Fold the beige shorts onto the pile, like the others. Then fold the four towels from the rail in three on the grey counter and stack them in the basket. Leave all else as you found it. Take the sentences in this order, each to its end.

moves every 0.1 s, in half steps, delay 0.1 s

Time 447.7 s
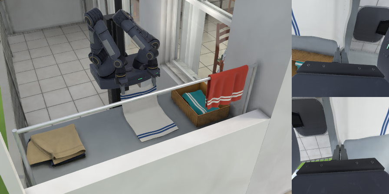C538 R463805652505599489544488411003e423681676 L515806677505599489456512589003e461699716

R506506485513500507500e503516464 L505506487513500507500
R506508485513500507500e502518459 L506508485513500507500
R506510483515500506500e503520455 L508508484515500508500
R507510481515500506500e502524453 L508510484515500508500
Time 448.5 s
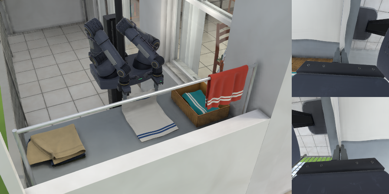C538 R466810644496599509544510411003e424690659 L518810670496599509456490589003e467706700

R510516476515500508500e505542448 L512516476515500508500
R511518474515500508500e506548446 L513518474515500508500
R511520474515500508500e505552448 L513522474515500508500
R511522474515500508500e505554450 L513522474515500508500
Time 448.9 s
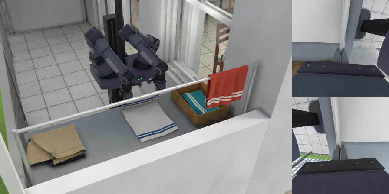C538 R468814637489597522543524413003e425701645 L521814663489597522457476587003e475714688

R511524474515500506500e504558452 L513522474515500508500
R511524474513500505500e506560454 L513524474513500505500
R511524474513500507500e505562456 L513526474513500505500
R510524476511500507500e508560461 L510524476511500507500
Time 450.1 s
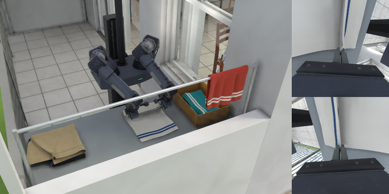C538 R475830622478587545539550422003e432734626 L527830648478587544462451578003e495738670

R505518489505500503500 L507520489506500501500
R504516491 L506516491504500501500
L503508497
R500502500
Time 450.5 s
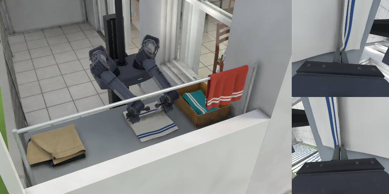C538 R476834619477585547538553424003e434740625 L529834645477585547462447576003e499743668

L500500502
hold
hold
L501498502
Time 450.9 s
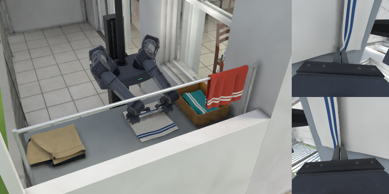C538 R476834619477585547538552424003e434740625 L529834645477585547462448576003e499743668

R502498500 L503498503
L504498501
L504498501
hold
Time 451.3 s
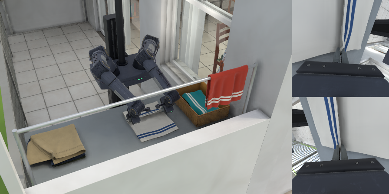C538 R476834619477585547538552424003e435740625 L529834645477585547462448576003e499743668

hold
R500498502500500500514 L500498502500500500514
R500496500498498500522 L500496502498500500522
R500494500496498499500 L501494502496500499500
R500494500496500499536 L501494502497500497537
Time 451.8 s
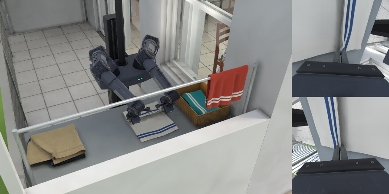C538 R476834618477586546539551423015e434739626 L529834645477586546462449577009e499742668

R500494500496500499500 L500494500497500497500
R500494502496500499521 L498494500495502497527
R500494502496500499500 Le489502501
R500494502496500499500 L500496502496500499500
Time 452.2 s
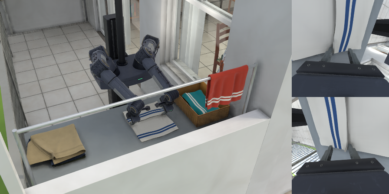C538 R476833618478587544539549422051e434737626 L529833644479588543461452579050e497740669

hold
R501498502
hold
hold
hold
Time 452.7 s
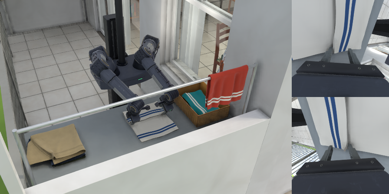C538 R476833618478588543539548421051e433737626 L529833644479588542461453579050e496740669

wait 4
R503486495493500496500 L501486496495500497500
R507472489487500493504 L505472489487500495505
R508468485484500492500 L508468484483500494500
R511472480484500492500 L511472480484498492500
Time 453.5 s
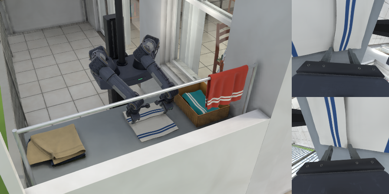C538 R477828616482592535541540418051e431731627 L530828642482592535460461583050e494735671

R515480475484500492500 L513482474485500492500
R518488470484500492493 L516488469485500492492
R522492464484500492500 L522494464484500492500e502502499
R523494460484500492490 L523494460484500492489e503508497
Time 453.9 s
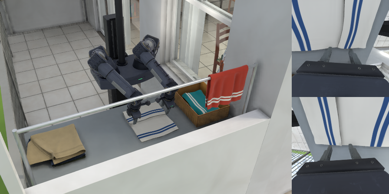C538 R481826609488596524543527414055e430728629 L534826635488596525457472586055e494733672

R526494455484500492500 L524496455484500492500e510510494
R527496451485500492495 L525496451485500492493e518512492
R529496450485500492500 L527496449485500494500e521516491
R529498450485500494500 L526498449485500494500
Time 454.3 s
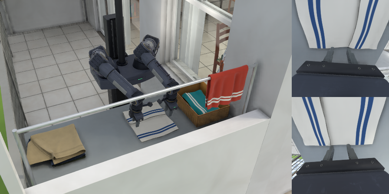C538 R487825598494599514544515412041e433729628 L539825624493599514456485589042e496735670

R526498453487500495500 L525500453487500495500
R524502455489500495496 L524502455487500495496
R522506454489500495500 L524508455487500495500
R524514456489500495500 L522514456489500495500
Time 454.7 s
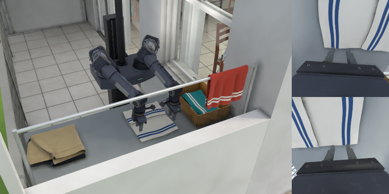C538 R493826587498600505545506411037e437734628 L545826613497600505456495590038e501738669

R520520462491500496500 L520520464493500496500
R516524469493500496500 L516522471493500496500
R512526478 L509526480
R507526487498500500503 L505526487498500500503
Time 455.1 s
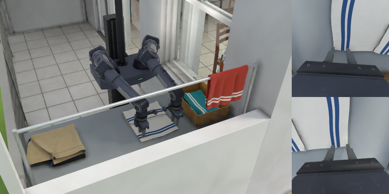C538 R496830580500600500545500410037e440739627 L548830607500600500456500590038e505743667

R504528493 L506530491
R501528494 L505528495e512538495
R500518498498500500496 L502518500e505524497
L498504501500500500503
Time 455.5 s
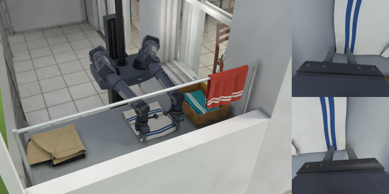C538 R497837578500600500545500411040e443746626 L549837604500600500456500590040e508751666

R499498504 L500498502500500500496
hold
hold
hold
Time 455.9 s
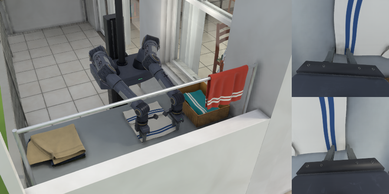C538 R497837578500600499545499411036e443746626 L549837604500600500456500590036e509751666

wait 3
R500504502 L499504504
R500510502 L499506504
R500510502 L500504502
R500506502
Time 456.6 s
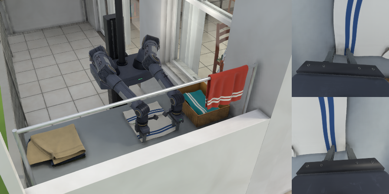C538 R497839578500600500545499411037e443747626 L549838604500600500456500590036e509751666

R500504502 L501500502
R500504502500500500494 L501502502498500500494
hold
R500504502500500500494 L500498502500500500500
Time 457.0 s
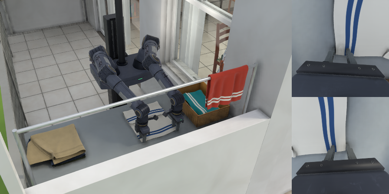C538 R497839578500600500545500411036e443747626 L549839604500600500456500590037e509751666

hold
R501502502500500500497 L500502502
hold
R500504502498500500490
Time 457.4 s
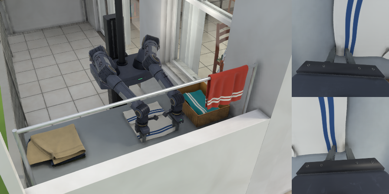C538 R497839578500600500544500410028e444748626 L549839604500600500456500590031e509752666

L500502502
R499502504500500500509
hold
hold
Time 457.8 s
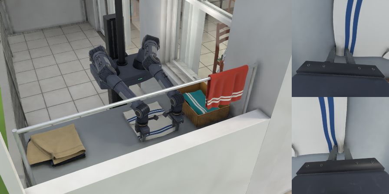C538 R497839578500600500544500410021e443748626 L549839604500600500456500590031e509752666

L500502502500500500497
L500502502500500500496
L500502502498500500509
R500504502
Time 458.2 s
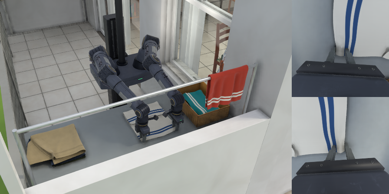C538 R497839578500600500544500410030e443748626 L549839604500600500456500590027e509752666

hold
R499504504500500500494 L500502502500500500494
hold
hold
hold
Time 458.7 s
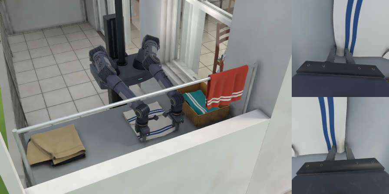C538 R497839578500600500544500410025e443748626 L549839604500600500456500590030e509752666

R500502502 L500504502
hold
R500504502498500500494 L500502502500500500494
hold
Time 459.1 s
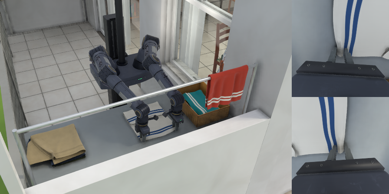C538 R497839578500600500544500410024e443748626 L549839604500600500456500590024e509752666

hold
R500504502500500500500
R500504502500500500494 L501502502498500500494
hold
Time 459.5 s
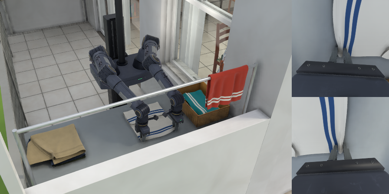C538 R497839579500600500544500410013e443748626 L549839605500600500456500590012e509752666

R500502500500500500497
hold
R500504502498500500497 L500502502500498500496
hold
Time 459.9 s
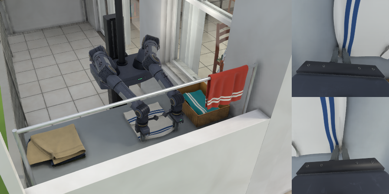C538 R497839578500600500544500410006e443748626 L549839605500600500455500590007e509752666

L500504502500500500495
hold
L501502502
R500504502500500500490
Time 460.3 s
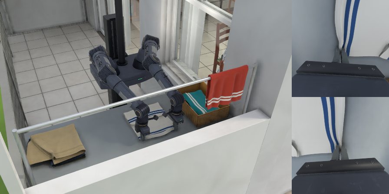C538 R497839578500600500544499410006e443748626 L549839605500600500456500590004e509752666

hold
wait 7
R499492504 L500490502
R497478505 L499478504
R496468507 L499468506
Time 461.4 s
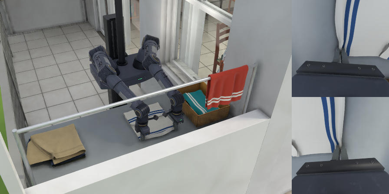C538 R497838579500600500544500410004e442746626 L549838604500600500456500590004e509750666

R496466509 L496464509
R495466511 L496466509
R495466513 L495466511
R494466515 L496466515
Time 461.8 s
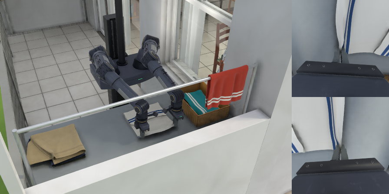C538 R496831580501600499544499410004e440740627 L548831606500600500456500590004e506744667

R494466517 L494466517498500500500
R490466522498500500500 L491466520496500499500e470470511
R487464528494500499500 L489466528494500499500
R486466531493500496500 L486466531495500497500
